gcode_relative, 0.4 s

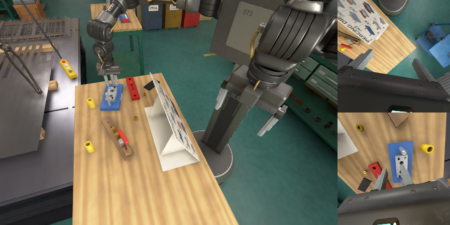R 484 -531 1018, 0 0 -100, 80 -60 0, 35. L 510 132 1318, 0 0 -100, 0 100 0, 110. Base. Camera 845 163 1635, -52 -40 -76, -67 74 6

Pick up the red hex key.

T1 G91 G1 X36.8 Y58.4 Z14.1 A0.0 B-0.1 C4.5 S39.8
